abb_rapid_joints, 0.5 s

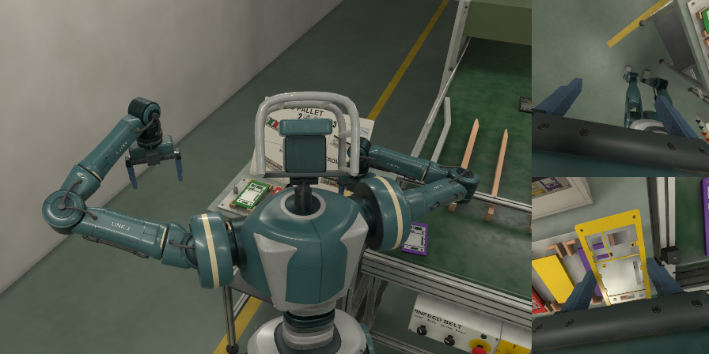R joints 55 70 -55 126 -99 98 93, 355 -298 97, -1 -1 -100, -67 -74 1, 75. L joints 132 67 -98 113 -61 111 -129, 343 304 331, -1 0 -100, 0 -100 0, 110. Torso joints 455. Base. Camera -735 284 1121, 77 -20 -60, -26 -96 -1
T_ROB_R: MoveAbsJ [54.6,70.4,-55.3,125.5,-98.5,98.0,93.2], vmax, fine, tool0;
T_ROB_R: g_MoveTo 74.8;
T_ROB_L: MoveAbsJ [132.5,67.0,-98.4,113.4,-61.2,111.3,-129.3], vmax, fine, tool0;
T_ROB_L: g_MoveTo 110.0;
Set_torso [454.7];
Set_base [0.0,0.0,0.0];

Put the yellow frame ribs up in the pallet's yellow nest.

T_ROB_R: MoveAbsJ [66.7,45.0,-67.4,112.2,-103.7,101.6,104.6], vmax, fine, tool0;
T_ROB_R: g_MoveTo 64.8;
T_ROB_L: MoveAbsJ [132.4,67.1,-98.4,113.5,-61.2,111.2,-129.2], vmax, fine, tool0;
Set_torso [455.9];
